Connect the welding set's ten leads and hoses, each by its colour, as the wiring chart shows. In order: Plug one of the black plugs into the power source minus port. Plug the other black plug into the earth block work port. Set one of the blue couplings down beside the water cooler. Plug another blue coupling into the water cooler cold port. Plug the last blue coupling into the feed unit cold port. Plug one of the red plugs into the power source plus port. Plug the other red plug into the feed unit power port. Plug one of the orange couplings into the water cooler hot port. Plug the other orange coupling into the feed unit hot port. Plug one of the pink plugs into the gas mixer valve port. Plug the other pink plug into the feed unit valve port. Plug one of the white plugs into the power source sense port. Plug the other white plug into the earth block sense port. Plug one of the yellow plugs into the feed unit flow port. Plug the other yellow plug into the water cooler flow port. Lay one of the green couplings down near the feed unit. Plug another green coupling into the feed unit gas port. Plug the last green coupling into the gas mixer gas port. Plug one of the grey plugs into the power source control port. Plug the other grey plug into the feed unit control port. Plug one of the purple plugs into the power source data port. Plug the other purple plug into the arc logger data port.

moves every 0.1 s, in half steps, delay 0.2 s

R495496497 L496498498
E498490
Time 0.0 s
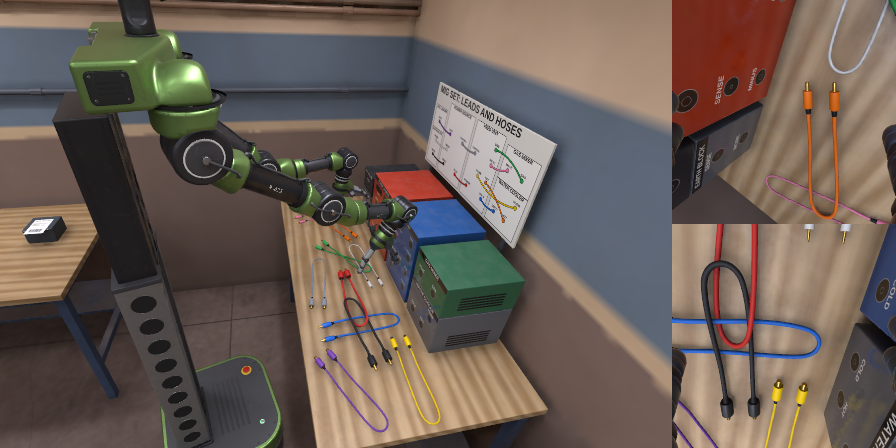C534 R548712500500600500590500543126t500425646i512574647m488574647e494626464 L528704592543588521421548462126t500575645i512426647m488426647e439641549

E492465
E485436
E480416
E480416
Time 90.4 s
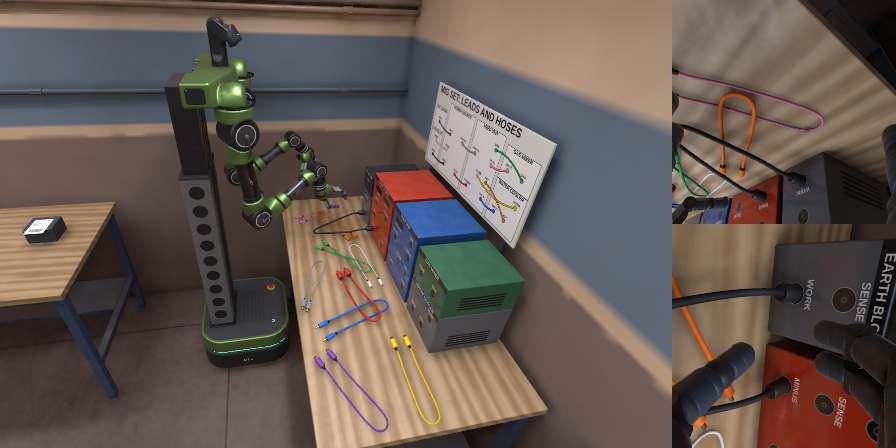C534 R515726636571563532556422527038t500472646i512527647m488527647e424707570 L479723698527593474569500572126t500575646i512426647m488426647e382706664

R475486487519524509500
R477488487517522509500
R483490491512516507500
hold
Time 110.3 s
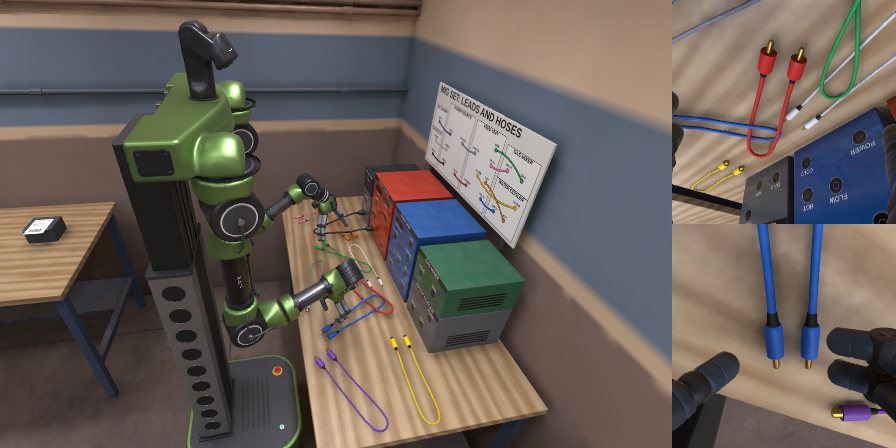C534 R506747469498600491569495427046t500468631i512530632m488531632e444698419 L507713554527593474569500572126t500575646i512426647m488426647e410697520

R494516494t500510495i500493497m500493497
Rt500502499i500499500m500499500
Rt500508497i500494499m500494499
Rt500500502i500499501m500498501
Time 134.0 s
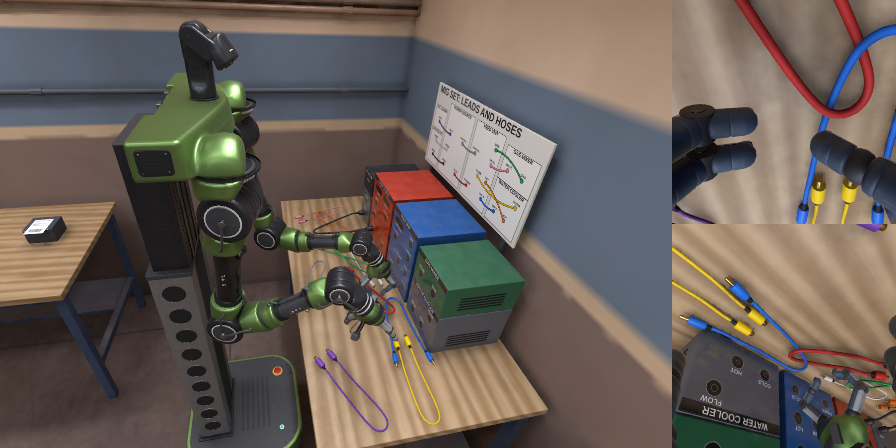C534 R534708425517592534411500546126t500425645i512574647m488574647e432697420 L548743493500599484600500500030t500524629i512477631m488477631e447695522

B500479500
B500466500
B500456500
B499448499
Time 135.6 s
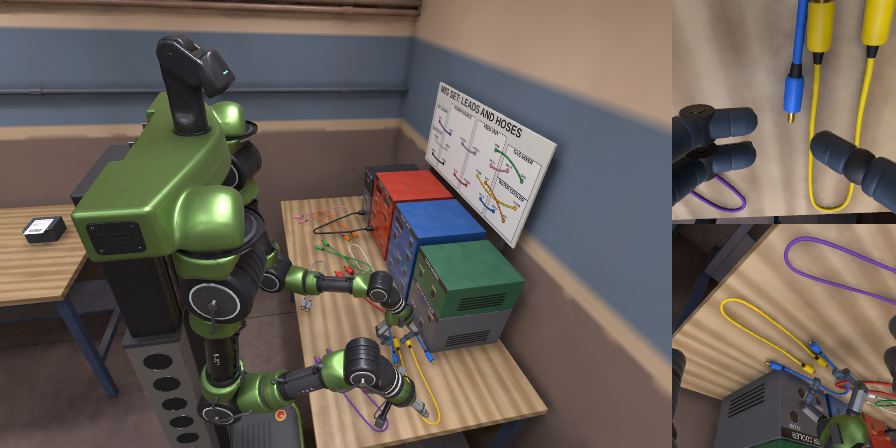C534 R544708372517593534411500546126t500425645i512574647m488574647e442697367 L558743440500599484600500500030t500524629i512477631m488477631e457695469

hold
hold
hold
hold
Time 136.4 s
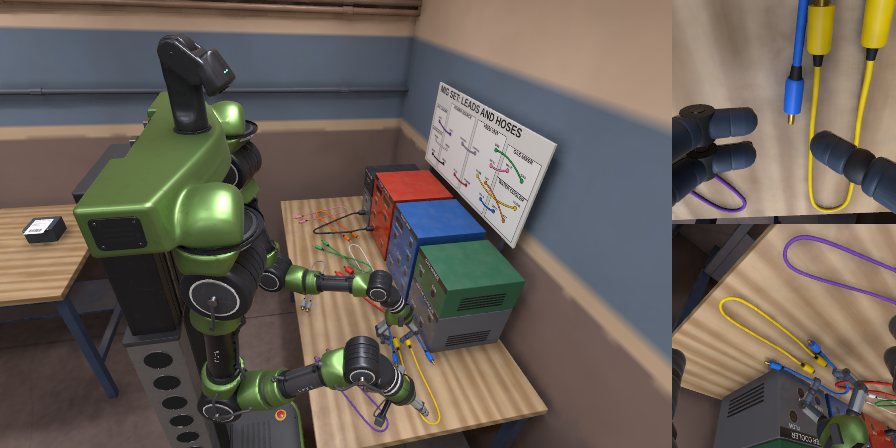C534 R544708372517593534411500546126t500425645i512574647m488574647e442697367 L558744439500599484600500500030t500524629i512477631m488477631e457695469

L501550490502496500500t500499500i500501500m500501500
L499558490
L500560492
L498554496500498500500
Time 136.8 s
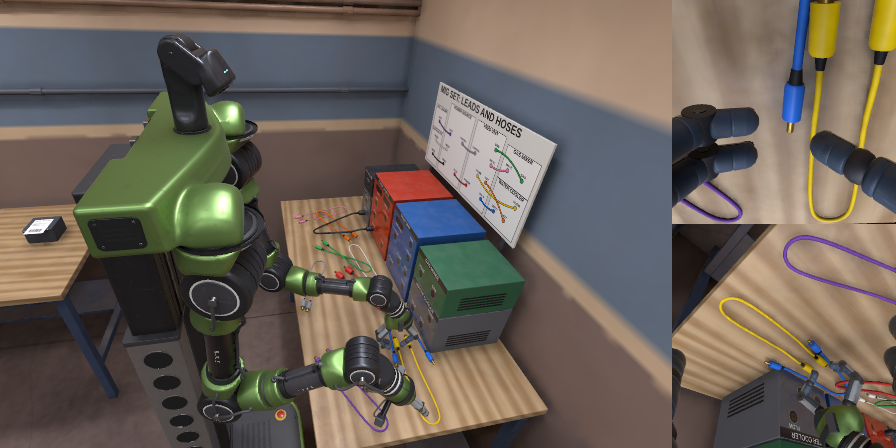C534 R544708372517592534411500546126t500425645i512574647m488574647e442697367 L559750438500599485600500502029t500524629i512478631m488478631e458695468

L498542498
L498528500
L498516500
hold
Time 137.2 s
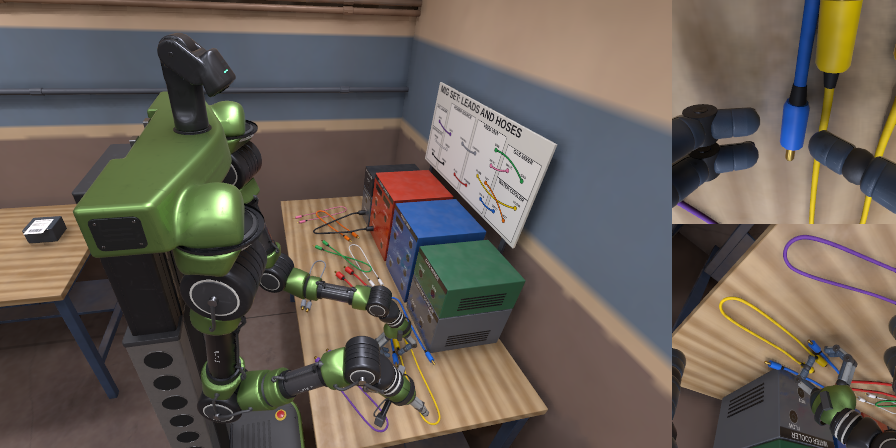C534 R544708372517592534411500546126t500425645i512574647m488574647e442697367 L559758437500599485600501503028t500523629i512478631m488478631e458695468

hold
hold
hold
L498500500
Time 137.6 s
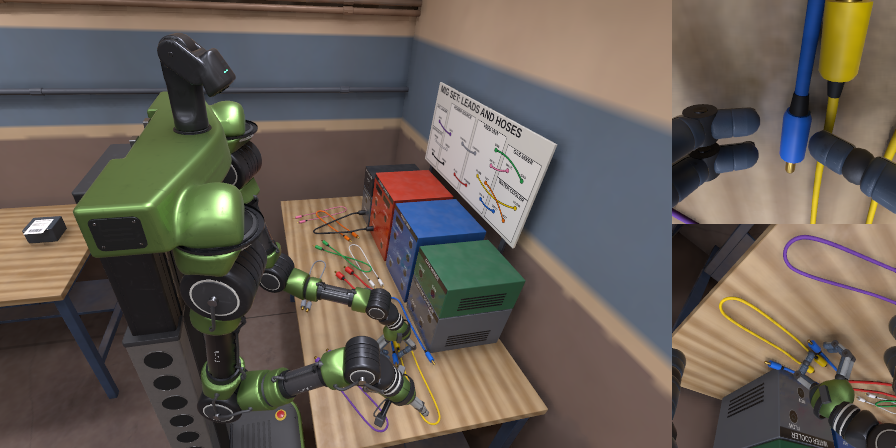C534 R544708372517592534411500546126t500425645i512574647m488574647e442697367 L559760437500599485600500503028t500523629i512478631m488478631e458695468

L500504498496500498500
L502506498492500498500
L502506498490498499500
L500506498490500499500
L496506498494502498500
L492504500498504500500
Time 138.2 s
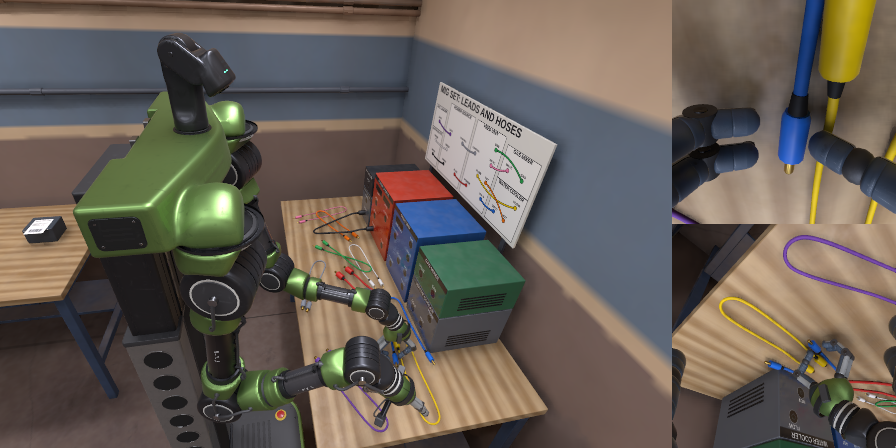C534 R544708372517592534411500546126t500425645i512574647m488574647e442697367 L559761437501598481600500503028t500523629i512478631m488478631e458695468

L490504501500504500500
L488502501500506500500
L488504501
L488504501500506500500
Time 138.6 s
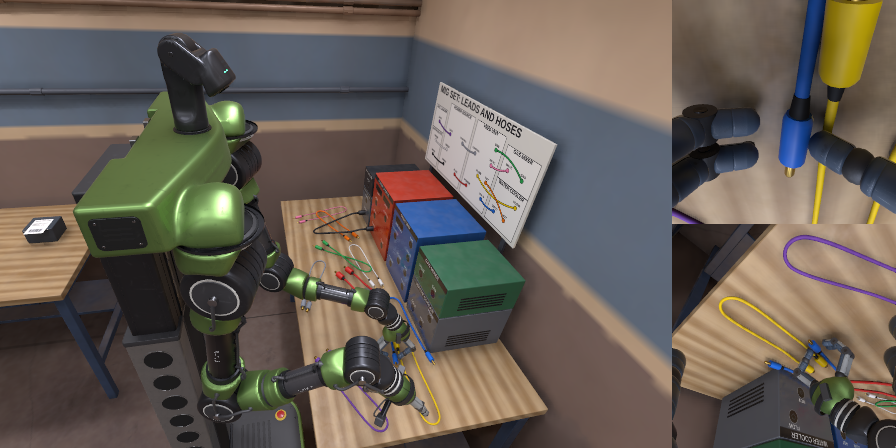C534 R544708372517592534411500546126t500425645i512574647m488574647e442697367 L559762436501598480600500501028t500523629i512478631m488478631e457695468

L488504501500506500500
L490502501
L494502500
L496502500
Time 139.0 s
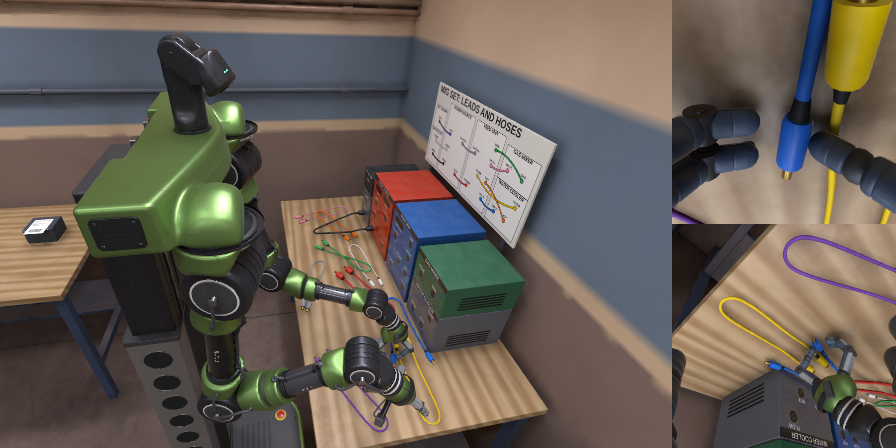C534 R544708372517592534411500546126t500425645i512574647m488574647e442697367 L557762436500598480600500498028t500523629i512478631m488478631e456695469

L498504500t500500501
L498504500
L498504500
L498506500
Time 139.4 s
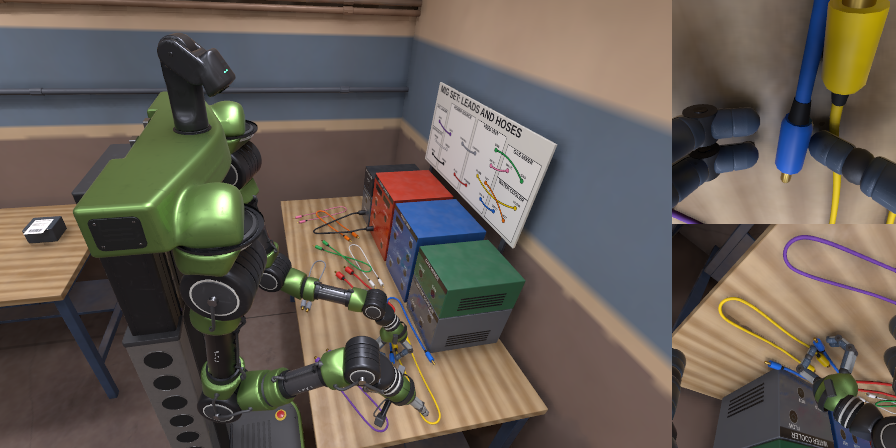C534 R544708372517592534411500546126t500425645i512574647m488574647e442697367 L557763436500598480600500497028t500523629i512478631m488478631e456695469

L498498500t500501500
hold
hold
hold
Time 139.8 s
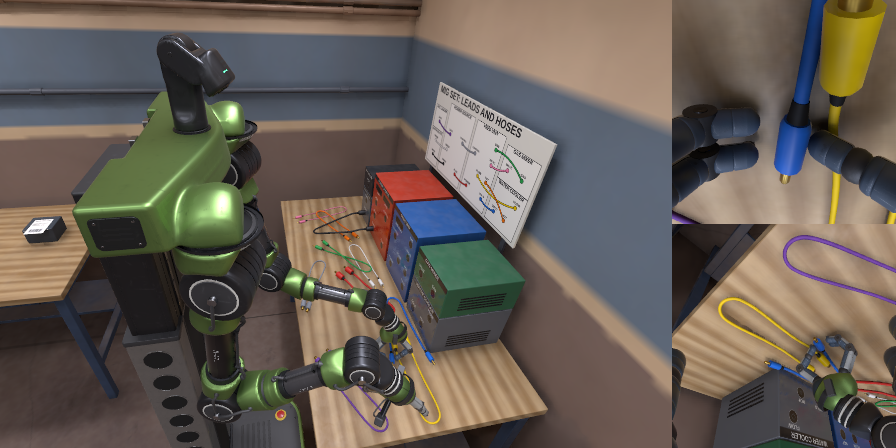C534 R544708372517592534411500546126t500425645i512574647m488574647e443697367 L557763436500598480600499497028t500523630i512478631m488478631e456695469

hold
hold
L498502502500504506500
L498504502501506510500t500496500i500504500m500504500
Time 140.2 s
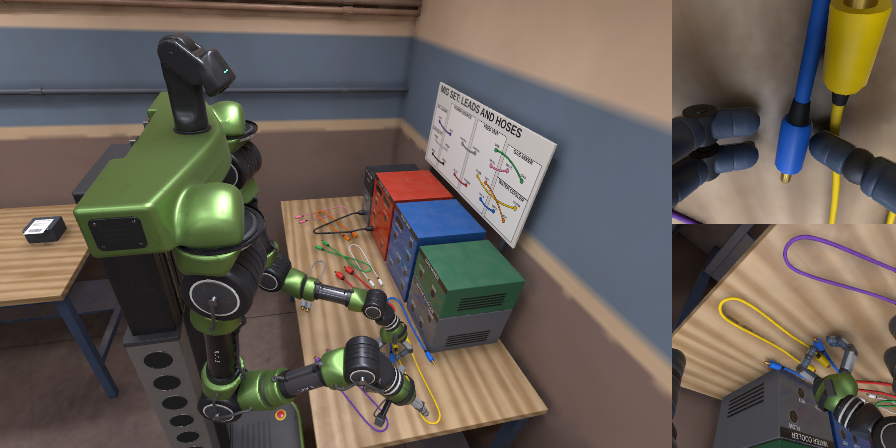C534 R544708372517592534411500546126t500425645i512574647m488574647e443697367 L557763436500598480600500497029t500523629i512478631m488478631e456695469

Lt500495500i500505500m500505500
Li500505500m500505500
Lt500495500i500505500m500505500
Lt500495500i500505500m500505500
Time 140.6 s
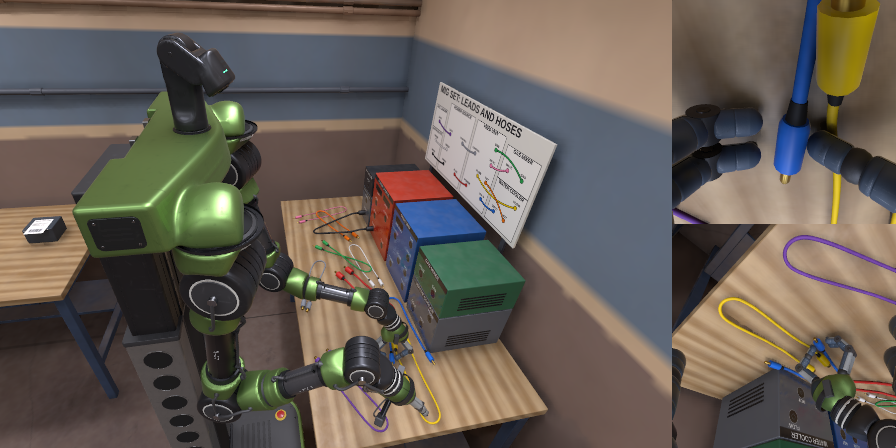C534 R544708372517592534411500546126t500425645i512574647m488574647e443697367 L557763436496598480600503495023t500521629i512481631m488481631e458695468

Lt500501500i500505500m500505500
Li500505500m500505500
Lt500497499i500502499m500502499
Lt500489495i500506496m500506496
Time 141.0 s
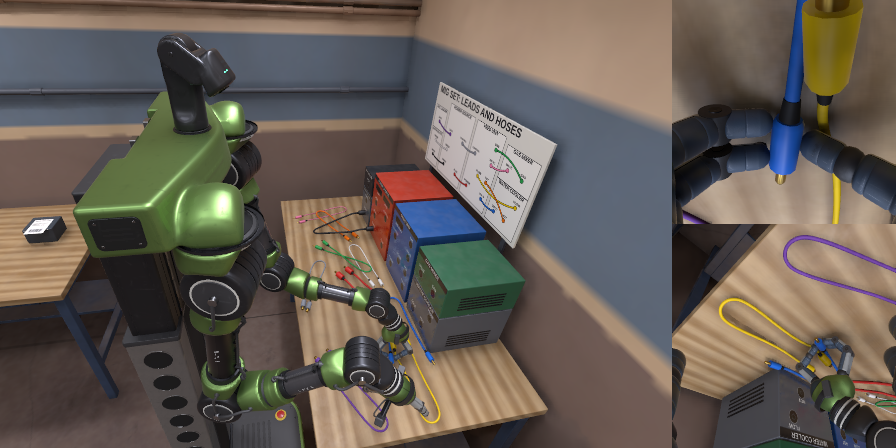C534 R544708372517592534411500546126t500425645i512574647m488574647e442697367 L557763436496598480600504495016t500519629i512486631m488486631e459695468

Lt500483490i500510493m500510493
Lt500482489i500512493m500512493
hold
Lt500485492
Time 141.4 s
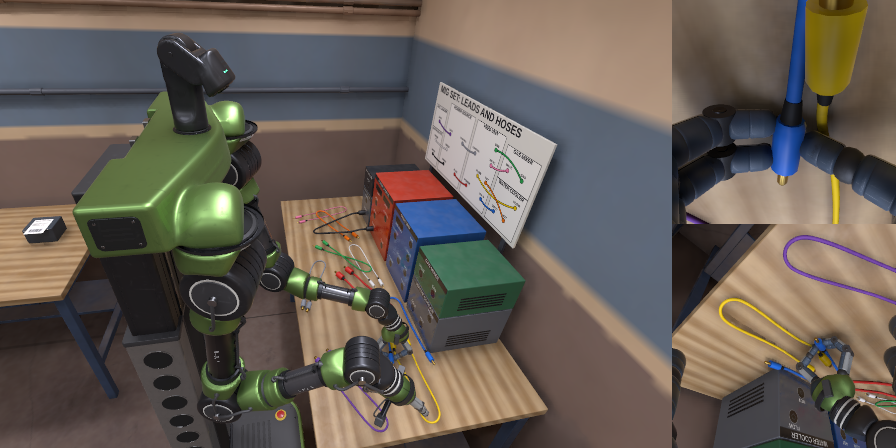C534 R544708372517592534411500546126t500425645i512574647m488574647e443697367 L557763436495598480600504495012t500516627i512487630m488488630e459695468

hold
hold
hold
L498494502498500504500
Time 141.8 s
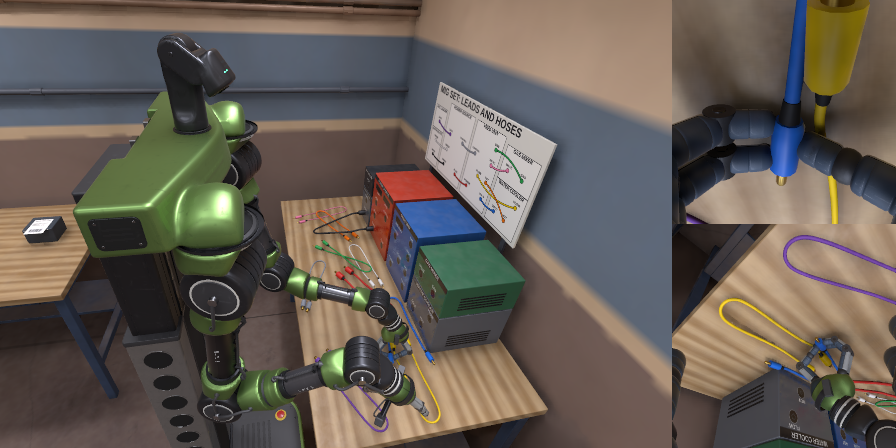C534 R544708372517592534411500546126t500425645i512574647m488574647e442697367 L557763436495598480600504495011t500515627i512487630m488488630e459695468

L496486502496500508500
L498472504492498508500
L500458506488496509500
L501448510484494507500
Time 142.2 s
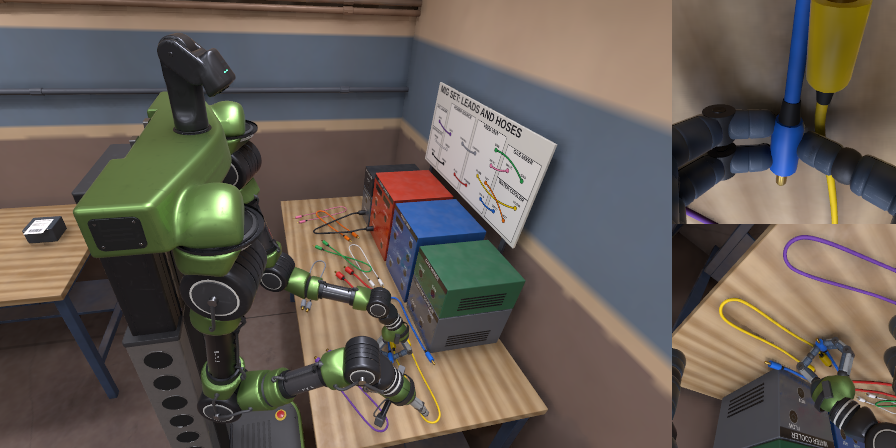C534 R544708372517592534411500546126t500425645i512574647m488574647e442697367 L556762437492597478600507495011t500515627i512487630m488487630e459694469

L501442512480492507500
L499442516476492505500
L501444518474492503500
L501446518474492501500
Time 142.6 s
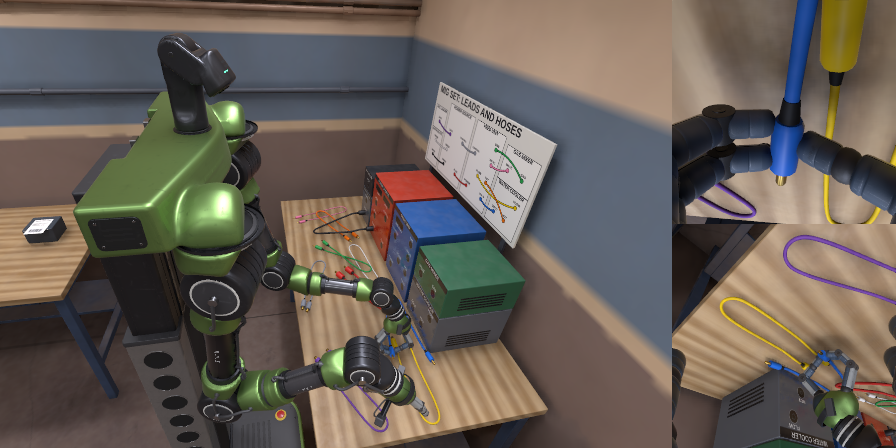C534 R544708372517592534411500546126t500425645i512574647m488574647e442697367 L557753438490594468599510498011t500515627i512487630m488487630e459694470

L501448516474490499500
L499450516474490497500
L497450516472490496500
L497450516474492493500
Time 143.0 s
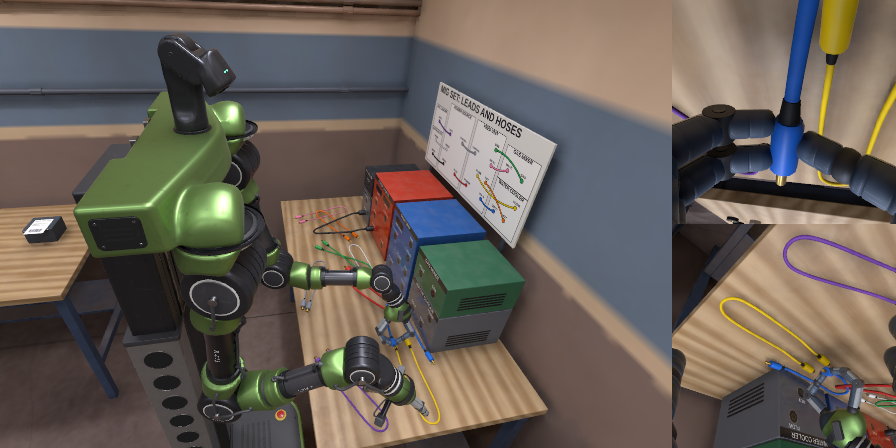C534 R544708372517592534411500546126t500425645i512574647m488574647e442697367 L557745440492589455599510501011t500515627i512487630m488487630e458695472

L497448518473492491500
L497452516475494491500
L497458514477494489500
L497468510483496489500
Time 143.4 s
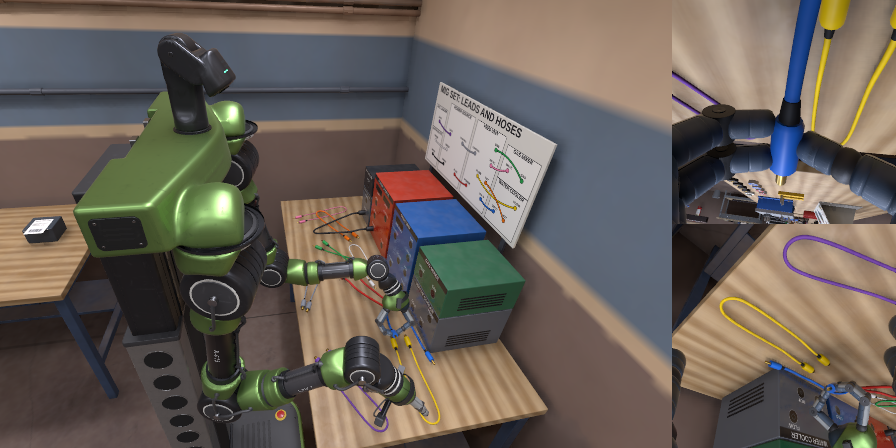C534 R544708372517592534411500546126t500425645i512574647m488574647e442697367 L557737443497581442600506505011t500515627i512487630m488487630e454696474

L496476506489496489500
L496486504494498492500
hold
hold
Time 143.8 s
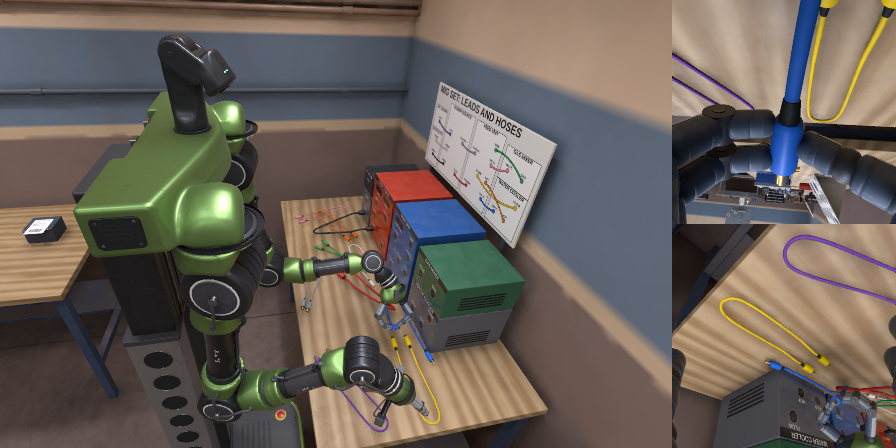C534 R544708372517593534411500546126t500425645i512574647m488574647e442697367 L557732444503577436600501507011t500515627i512487630m488487630e451696475

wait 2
L498492502498500500500
L498484506494498502500
L499466514490498503500
L497452520484498505500
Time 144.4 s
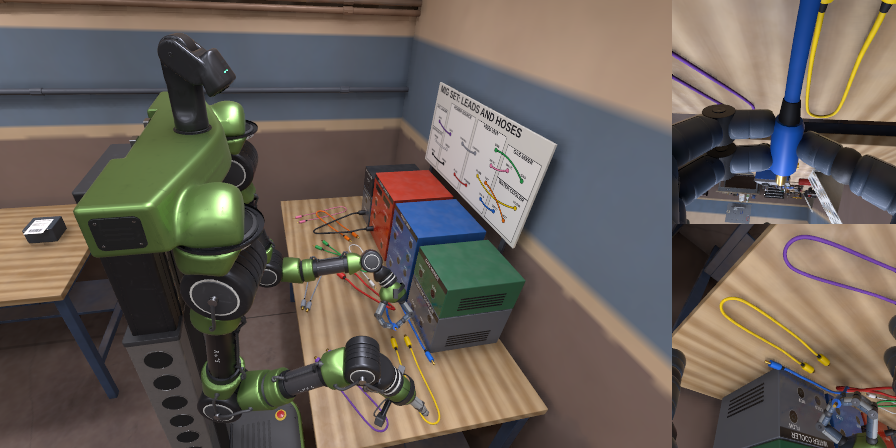C534 R544708372517593534411500546126t500425645i512574647m488574647e443697367 L557732444504576435600501507011t500515627i512487630m488487630e451696475

L497436526480496503500
L498424530476496503500
L498418532474496503500
L498416532472496502500
